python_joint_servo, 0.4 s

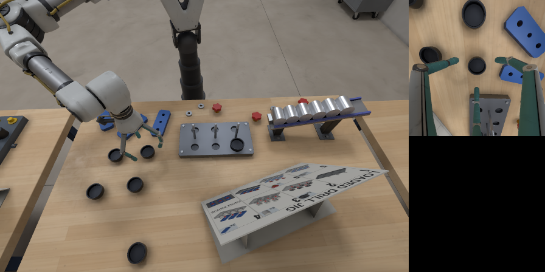R joints 78 61 -90 96 -97 79 78, 498 -294 63, 0 0 -100, -74 67 0, 101, tips 0 -57 199, 50 29 199, -49 28 200. Torso joints 433. Base. Camera 907 -147 679, -53 12 -84, 27 96 -3
arm.servo_j([1.361, 1.061, -1.577, 1.676, -1.701, 1.385, 1.368])
arm.gripper.move(0.101)
arm.move_thumb(0.000, -0.057, 0.199)
arm.move_index(0.050, 0.029, 0.199)
arm.move_middle(-0.049, 0.028, 0.200)
torso.move(0.433)
base.move(0.000, 0.000, 0.000)

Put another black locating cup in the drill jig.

arm.servo_j([1.338, 1.054, -1.584, 1.662, -1.716, 1.358, 1.366])
arm.gripper.move(0.097)
arm.move_thumb(0.000, -0.054, 0.199)
arm.move_index(0.047, 0.027, 0.199)
arm.move_middle(-0.047, 0.027, 0.200)
